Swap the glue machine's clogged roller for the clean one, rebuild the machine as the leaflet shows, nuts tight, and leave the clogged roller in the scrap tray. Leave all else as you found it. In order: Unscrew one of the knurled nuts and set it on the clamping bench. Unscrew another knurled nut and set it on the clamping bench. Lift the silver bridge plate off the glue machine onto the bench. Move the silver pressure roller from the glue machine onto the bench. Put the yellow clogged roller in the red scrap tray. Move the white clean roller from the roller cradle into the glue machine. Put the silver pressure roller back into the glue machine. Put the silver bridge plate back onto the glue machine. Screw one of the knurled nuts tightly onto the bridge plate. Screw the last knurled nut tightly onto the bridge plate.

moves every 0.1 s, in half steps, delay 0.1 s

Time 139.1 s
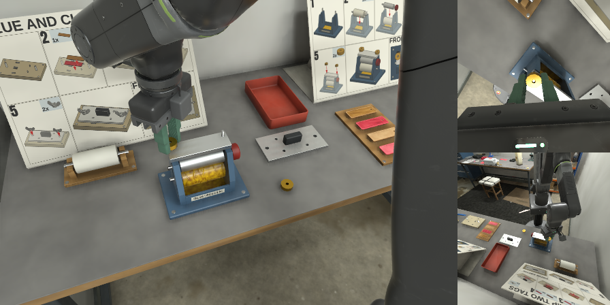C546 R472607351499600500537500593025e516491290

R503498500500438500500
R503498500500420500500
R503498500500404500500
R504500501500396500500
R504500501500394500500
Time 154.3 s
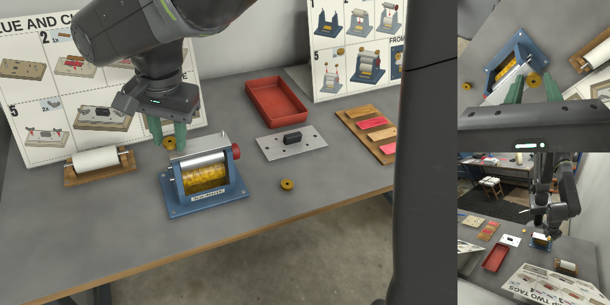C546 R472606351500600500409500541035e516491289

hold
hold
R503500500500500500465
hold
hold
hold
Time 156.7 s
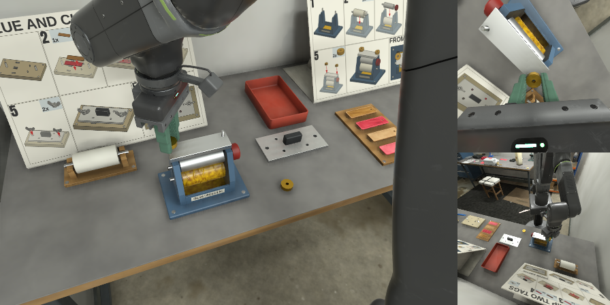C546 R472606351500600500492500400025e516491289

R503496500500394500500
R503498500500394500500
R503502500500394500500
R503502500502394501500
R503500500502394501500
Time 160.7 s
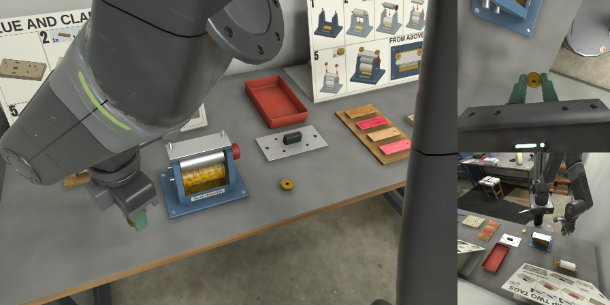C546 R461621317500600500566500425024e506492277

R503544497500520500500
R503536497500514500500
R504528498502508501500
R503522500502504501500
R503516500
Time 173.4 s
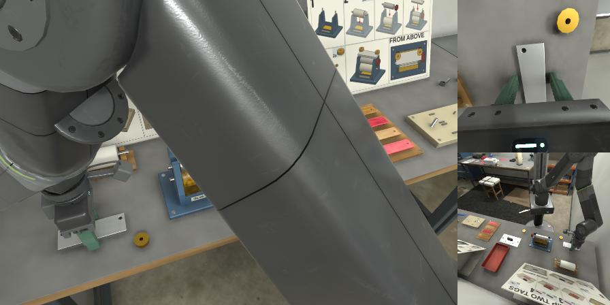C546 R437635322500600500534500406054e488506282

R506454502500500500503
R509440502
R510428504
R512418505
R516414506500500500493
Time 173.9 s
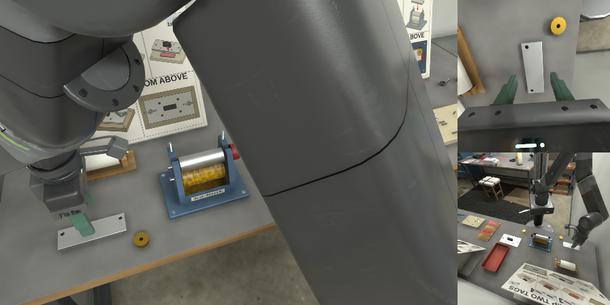C546 R438619323500600500534500406057e497498279

R524416513
R534422519500500500492
R552436529
R568454535
R576474540
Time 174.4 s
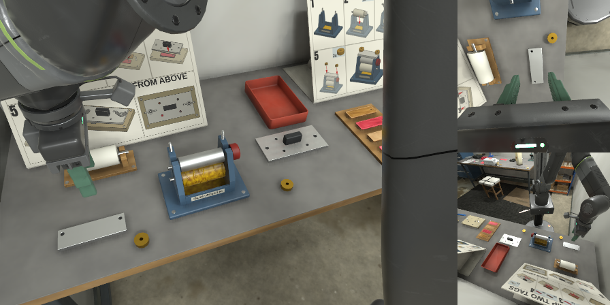C546 R447599328500600500534500406049e511489277

R578488541
R582498543
R582500543500500500503
R582502545
R581504544501500498497
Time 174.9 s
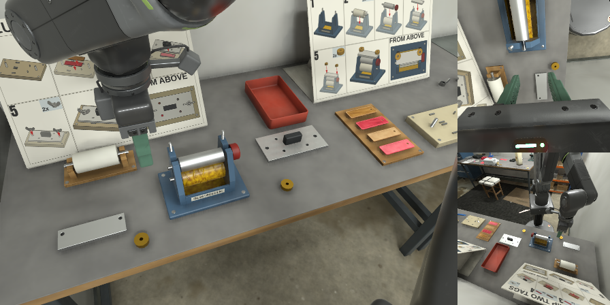C546 R468596339499600500534500406049e521486281

R579512543
R575524539
R556540530
R538552520
R519554511
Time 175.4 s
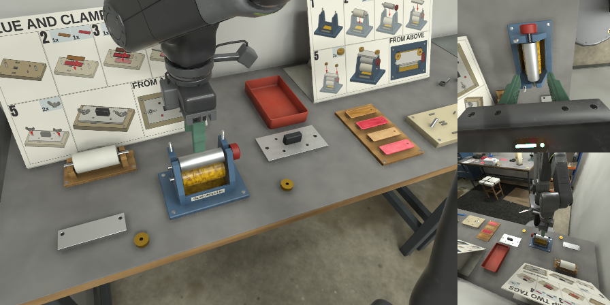C546 R486603349500600500534500406046e524487287

R509550502
R503540500
R503530500
R504524498
R504522498
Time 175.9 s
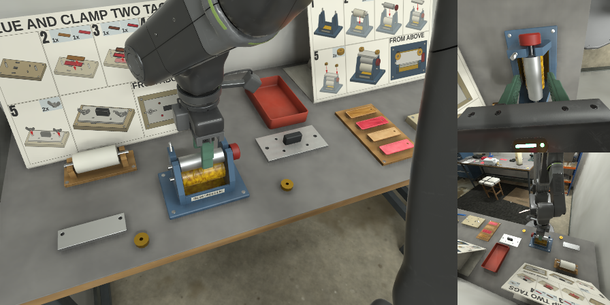C546 R487614350500600500534500406046e520490292

R503518500
R502514501
R503508500
hold
hold
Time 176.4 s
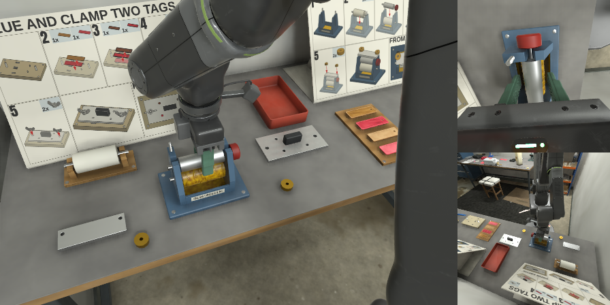C546 R487618350500600500534500406046e519492293

hold
R502498501500500500494
R502496501500500500460
R503498500500500500460
R503500500502500501460
hold
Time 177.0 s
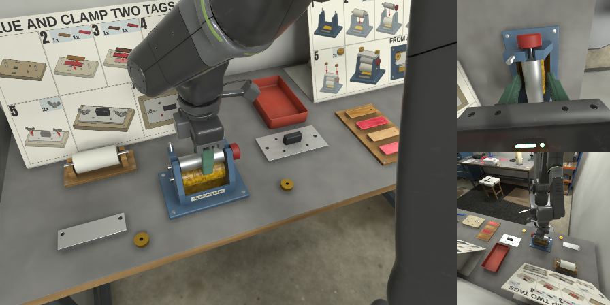C546 R487617350500600501534501406029e519491293

R503500500499500502471
hold
hold
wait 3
R503492500
R503482500
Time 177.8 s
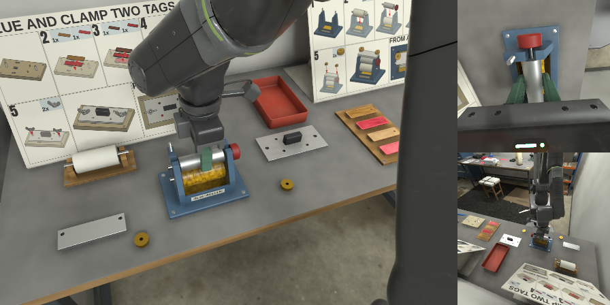C546 R487617350500600500534500406029e519491293

R503476500
R503476500
R503476500
R503476500
R503478500
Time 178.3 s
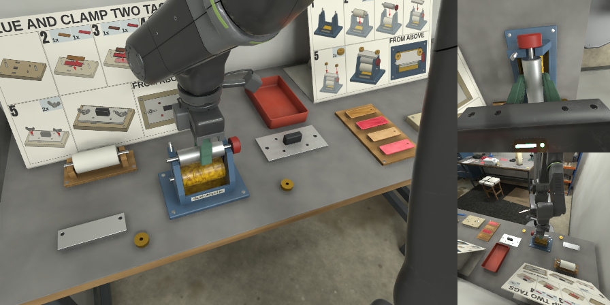C546 R487611350500600500534500406029e522489290

R503482500
hold
R503496500
hold
hold
R503488500
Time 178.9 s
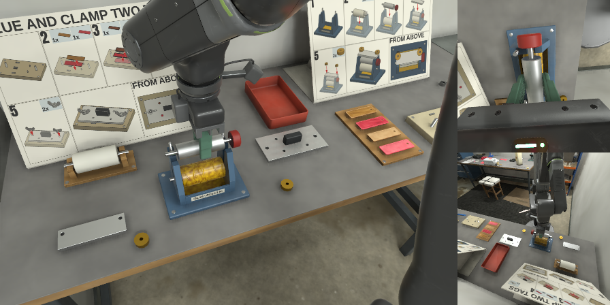C546 R487608350500600500534500406029e523488289

R500476500
R496462499501500498500
R487456497
R467458492
R447466488
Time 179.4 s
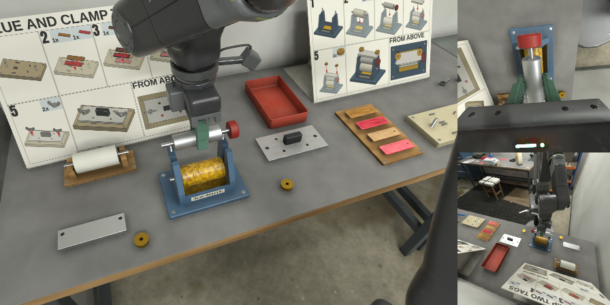C546 R484600350500600501534500406029e524486285

R428478485
R417490483
R411498483
R412502482
R412502482
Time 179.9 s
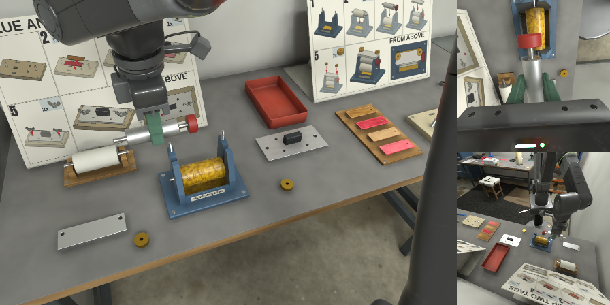C546 R463596346501600501534500406029e514490284

R414504483500500500500
R417514483
R422528485
R434548488
R451564489
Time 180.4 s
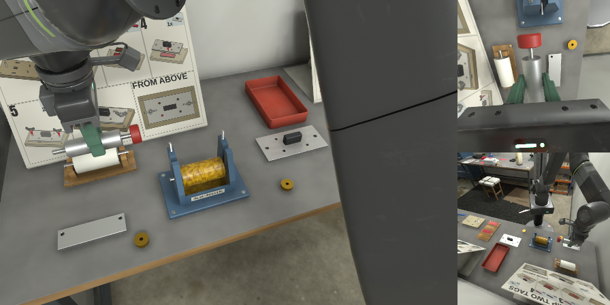C546 R439601341501600501534500406029e499499286

R471576493
R489578498
R498572499500500500500
R500562500
R501550498
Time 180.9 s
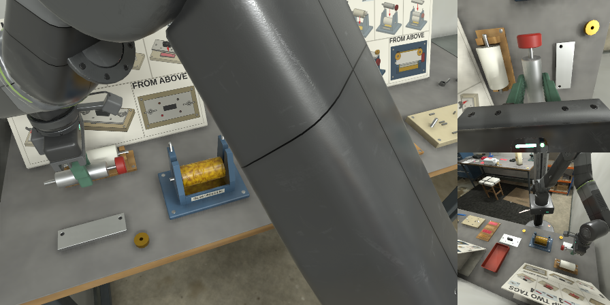C546 R433621340501600500534500406029e490508290

R503540500
R503532500
R503524500
R503518500
R503514500
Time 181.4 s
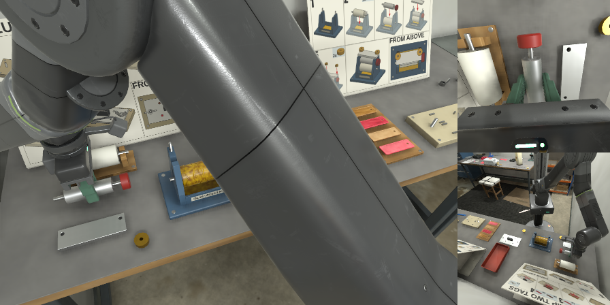C546 R433631340501600501534500406029e486512291

R503512500
R503508500
R503506500
R503506500
hold
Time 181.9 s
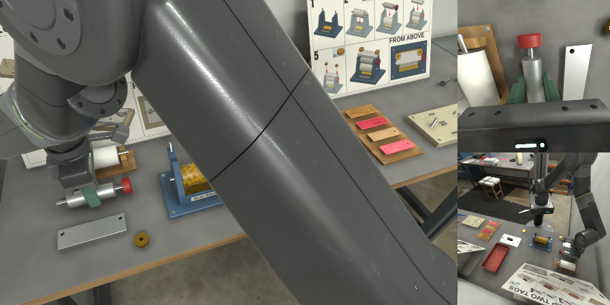C546 R433634340501600501534500406029e485514292

R503500500
hold
hold
R503500500500500500515
R503500500500500500504
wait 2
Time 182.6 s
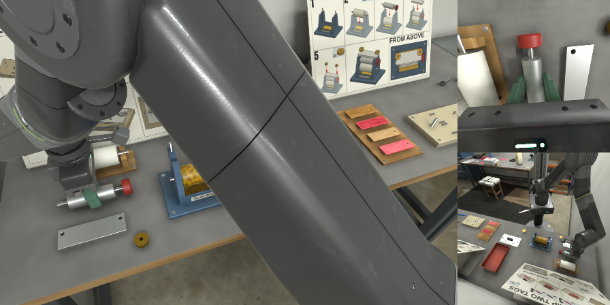C546 R433635340502600501534500406030e485514292

hold
hold
R503500500500500500511
hold
hold
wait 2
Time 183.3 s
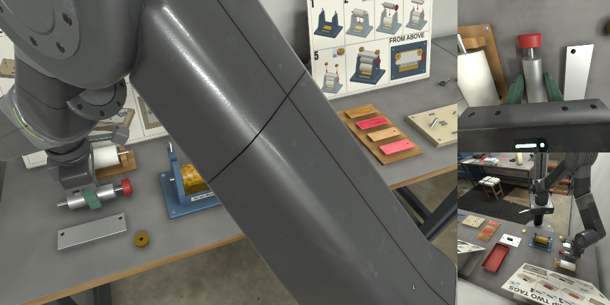C546 R433634340502600501534500406044e485514292

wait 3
R503488500
R503476500
R503462500
R506450500502500501505
R508438499
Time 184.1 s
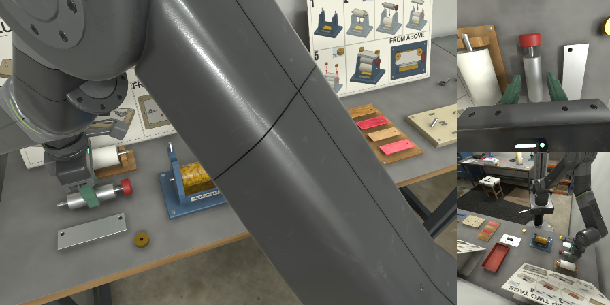C546 R433628340501600501534500406044e488510290

R511426499500500500504
R514416502
R520412501499500502504
R533416505
R549424508
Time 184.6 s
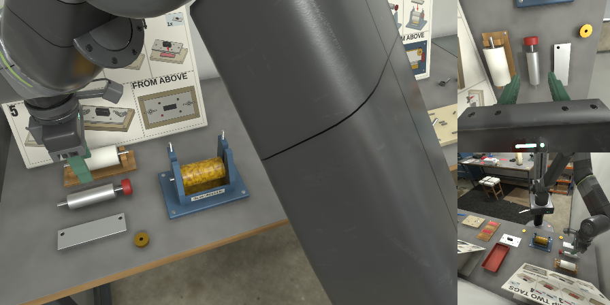C546 R436607341500600501534501406048e499499286

R567444511
R582464516
R589484517500500500505
R592496516500500500503
R593500515
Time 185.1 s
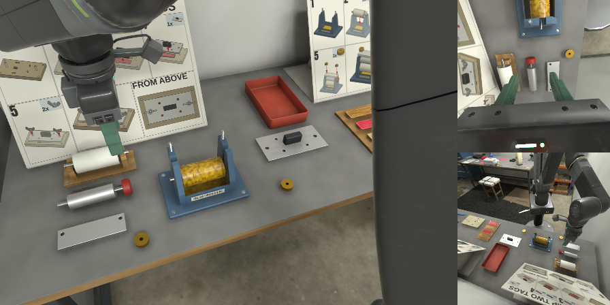C546 R456596344500600501534501406054e513490284

R595502516
R593508515
R589518514
R576538513
R559558512
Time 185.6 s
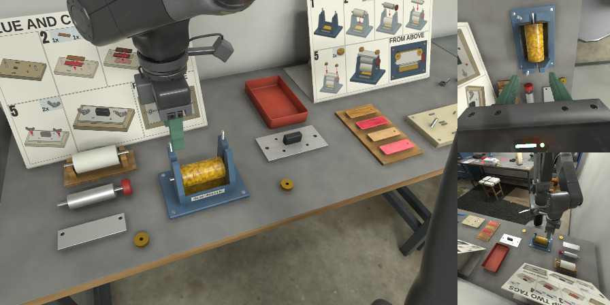C546 R480599349500600501534501406052e523487285

R537568509
R520568504500500500505
R508562499
R503554500
R503542500
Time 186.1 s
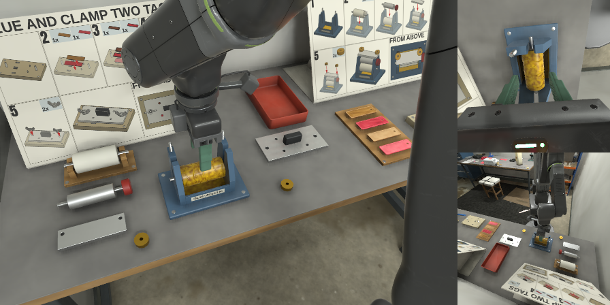C546 R486616350500600500534500406057e518492293

R503534500500500500497
R503526500
R503522500
R503518500
R503516500
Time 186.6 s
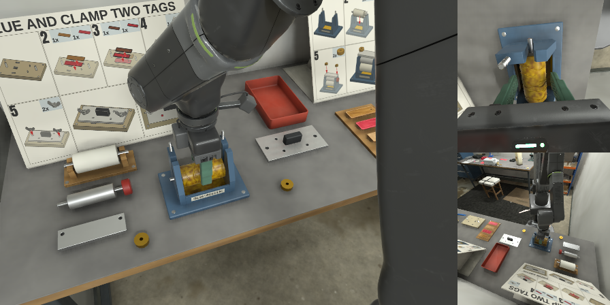C546 R486624350500600500534500406054e515495297

hold
R503504500
hold
hold
R503500500499500502494
hold
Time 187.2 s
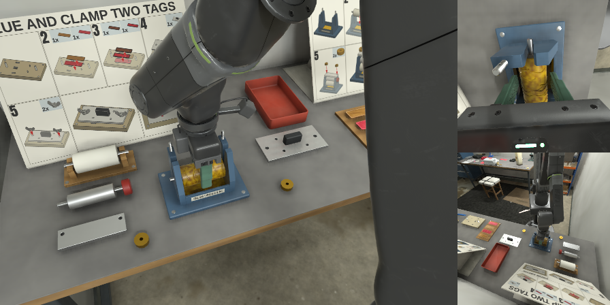C546 R486626350500600500534500406054e515495297

hold
R503500500500500500504
hold
hold
R503500500502500501460
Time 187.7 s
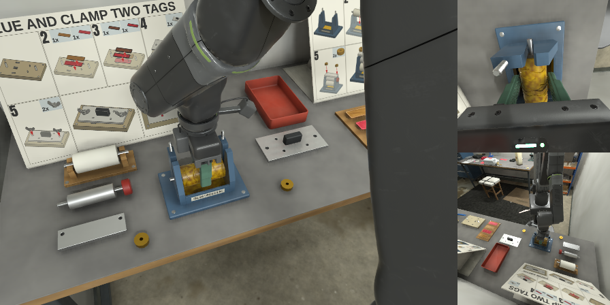C546 R486626350500600500534500406048e515495297

R504500498502500501460
R504500498500500500460
hold
R502500501500500500490
R502500501500500500490
R503500500500500500490
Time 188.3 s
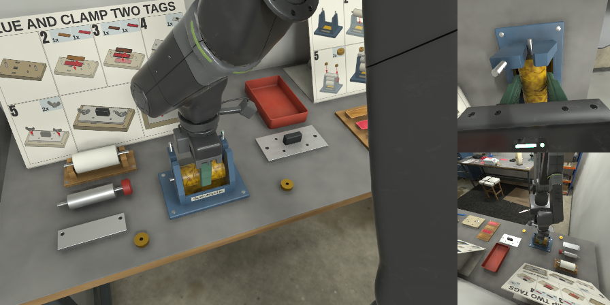C546 R486626350500600500534500406043e515495297

hold
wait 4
R503490500
R503478500
R503470500
R503468500
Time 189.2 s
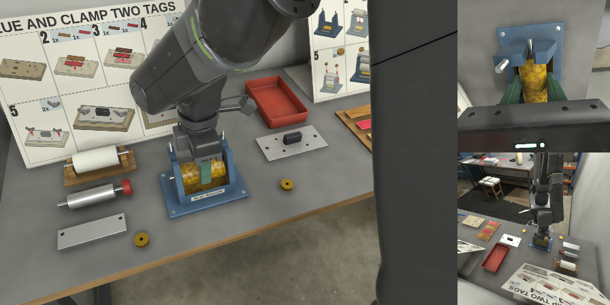C546 R486623350500600500534500406043e516494295

R503468500
R503468500
R503468500
R504470501
R504470501
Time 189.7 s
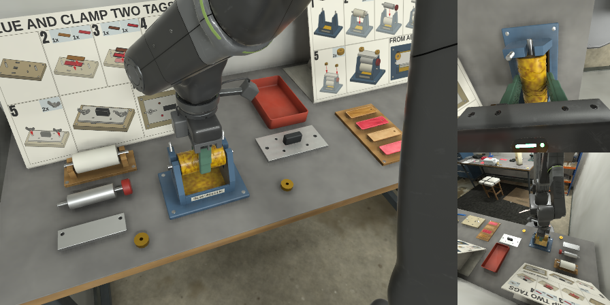C546 R486615350500600500534500406043e520490291

R503470500
R503474500
R503480500
R503488500
hold
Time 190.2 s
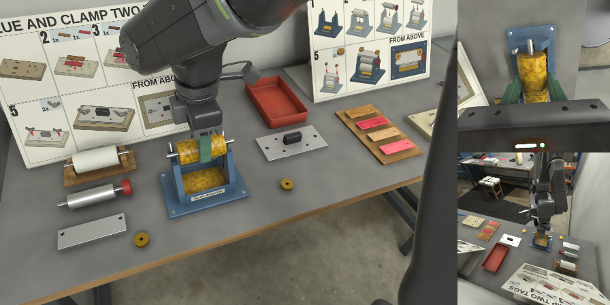C546 R486608350500600500534500406043e523488289

hold
R503500500
R503498500
R503488500
R504476501
R506462502
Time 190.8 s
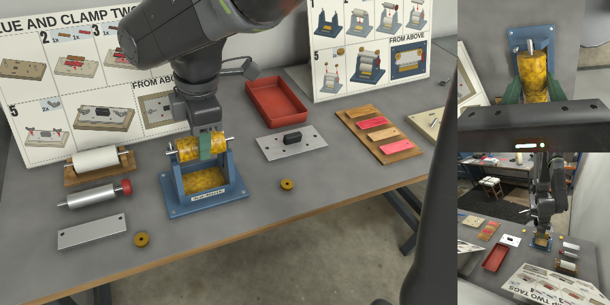C546 R486606350500600500534500406043e524487288

R509452505500504500500
R519448514500514500500
R529448528500522500500
R537466543500530500500
R541484554500536500500
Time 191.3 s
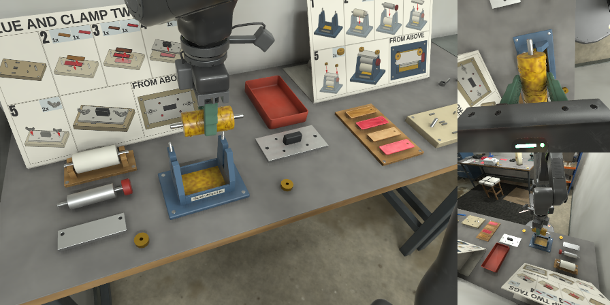C546 R492593356500600500519500402043e529485286

R541498560500536500500
R541504560500536500500
R539508558500538500500
R539508558500538500500
R541508560500536500500
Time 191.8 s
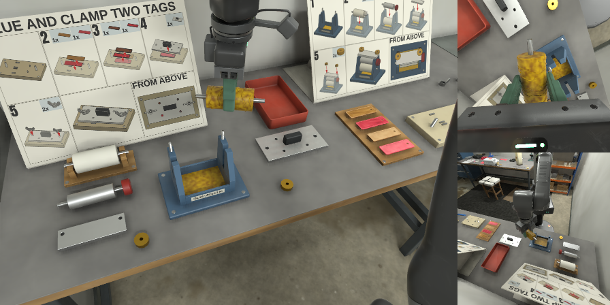C546 R502594372500600500483500401043e530489296

R542508558500536500500
R542508558501538498500
R541508557501538498500
R539508558502536501500
R538508560502536501500
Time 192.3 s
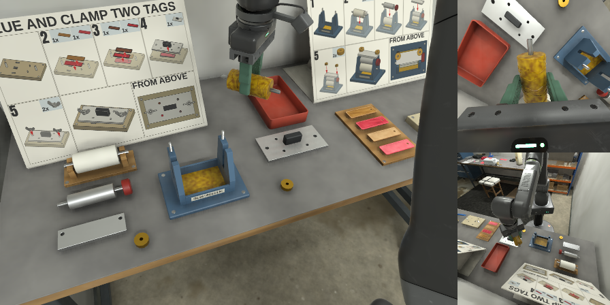C546 R512597388500600500451500413043e532495307

R540510561500538500500
R539510558500538500500
R539510558500536500500
R539508558500536500500
R540512561500538500500
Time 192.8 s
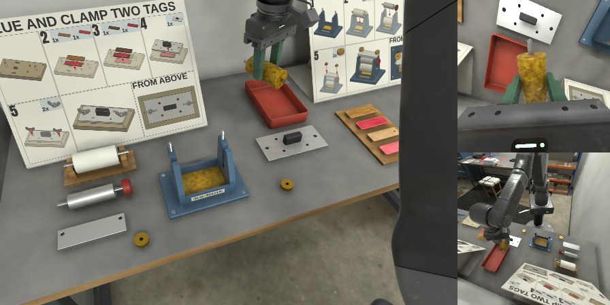C546 R522599404500600499424500435043e535503320

R540516561502538501500
R539528558502536501500
R536540556500534500500
R527558542501526498500
R517572526501516498500
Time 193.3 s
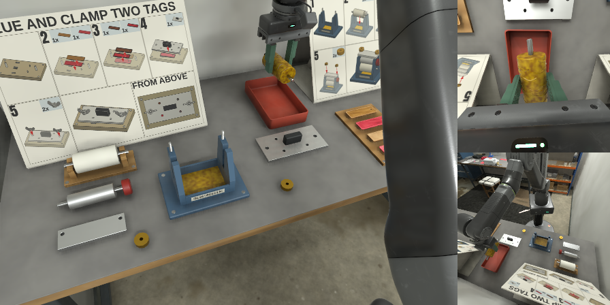C546 R531609419500600500407500463043e537516333

R509572511
R505564504502502501500
R503552500
R504542498
R504534498
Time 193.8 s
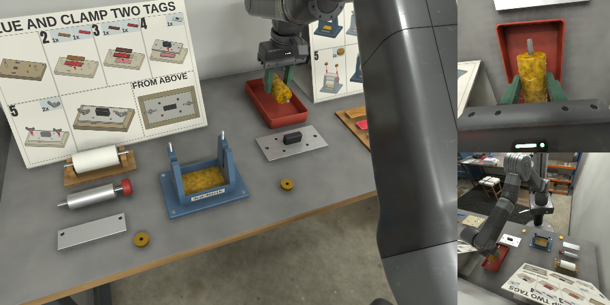C546 R532625421500600500406500466043e537523338

R503528500
R503520500
R503514500
R503512500
R503512500
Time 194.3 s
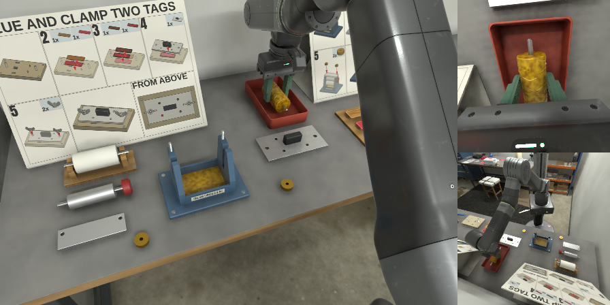C546 R532631421500600500406500466043e536525340

R501510498
R501508498
hold
hold
R503506500499502502514
R503506500499502502504
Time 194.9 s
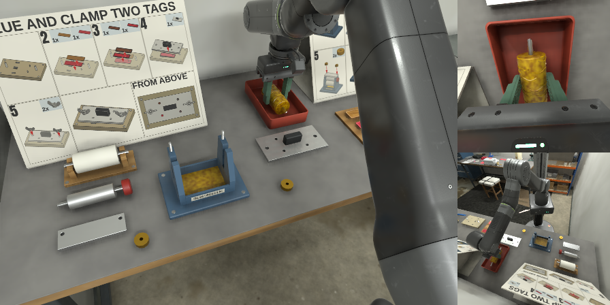C546 R532632421500600500406500466043e536526340

R503506500500500500500
hold
hold
hold
R504498498500500500508
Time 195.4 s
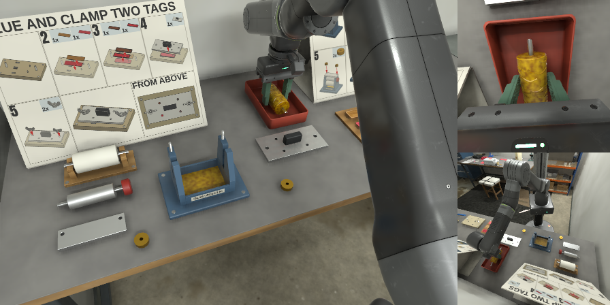C546 R532633421500600500406500466047e536527341

hold
hold
hold
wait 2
R501490498
R501476498
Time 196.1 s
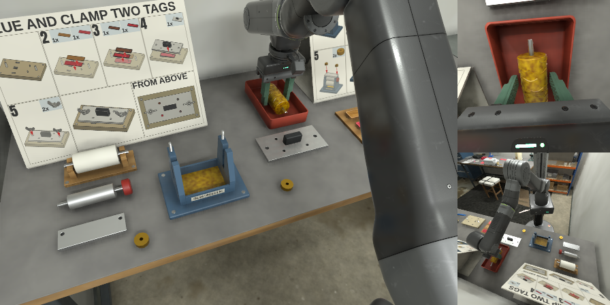C546 R532632421500600500406500466055e536526340

R503462500
R501452498
R498438493499496502500
R493426486500490500500
R488420477500484500500
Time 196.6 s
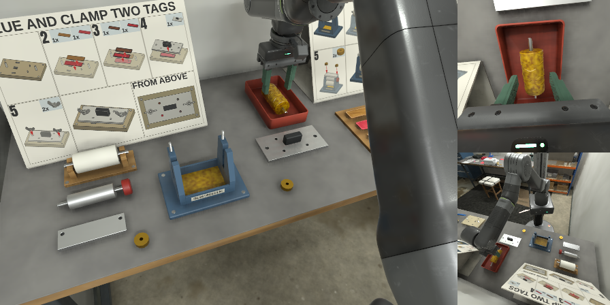C546 R531619420500600500407500464055e537518335

R479420463500476500500
R466434454500470500500
R452452448500466500500
R444470446499464502500
R442480444499462502500
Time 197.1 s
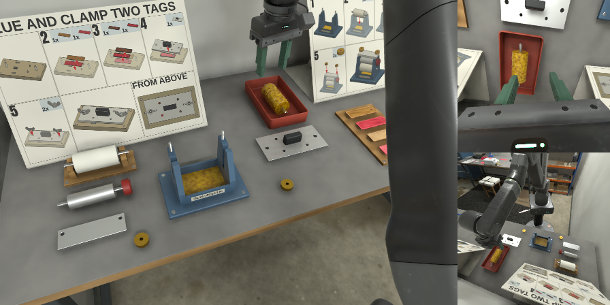C546 R522601409500600501419501441055e533505322

R442488444500462500500
R442490444500464500500
R440490445500464500500
R440490445500464500500
R440492445497464500500
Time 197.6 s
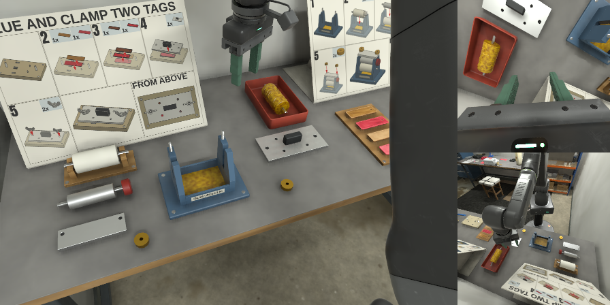C546 R505598394500600501444501417055e527498311

R438492446499464502500
R433494449500462500500
R427494450500462500500
R419496453499464502500
R415500455499466502500
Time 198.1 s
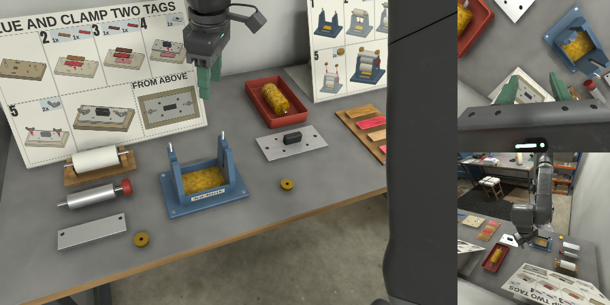C546 R485596380500600501476501403055e520496302

R409504458500468500500
R407506464500472500500
R407508467499472502500
R406510468499472502500
R406510468502472501500
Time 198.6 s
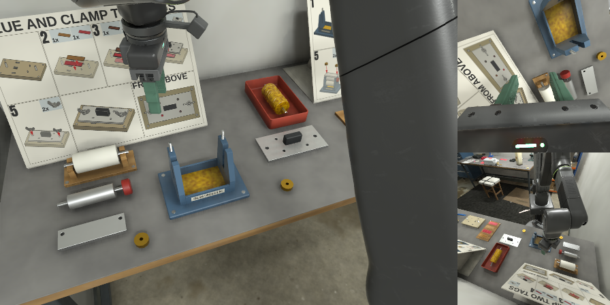C546 R460597369500600500505500400055e508500299

R409510468502472501500
R411514468499474502500
R416526472499476502500
R431546479500480500500
R451562489500484500500
